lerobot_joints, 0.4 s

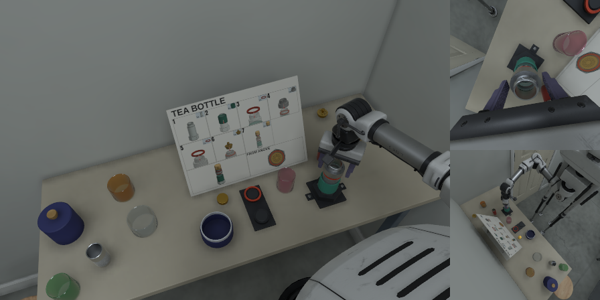R joints 94 104 -96 106 -78 81 59, 608 -324 140, 0 0 -100, 76 65 0, 69. Torso joints 654. Base. Camera 199 126 951, 59 -18 -79, -36 -93 -6
{"j1.pos": 93.8, "j2.pos": 103.7, "j3.pos": -96.2, "j4.pos": 105.6, "j5.pos": -78.3, "j6.pos": 80.6, "j7.pos": 59.1, "grip.pos": 63, "t1.pos": 653.6, "forward.pos": 0.0, "left.pos": 0.0, "turn_left.pos": 0.0}

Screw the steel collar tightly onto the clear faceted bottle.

{"j1.pos": 93.9, "j2.pos": 100.6, "j3.pos": -93.9, "j4.pos": 105.6, "j5.pos": -80.9, "j6.pos": 83.6, "j7.pos": 7.0, "grip.pos": 63, "t1.pos": 654.2, "forward.pos": 0.1, "left.pos": 0.0, "turn_left.pos": 0.0}
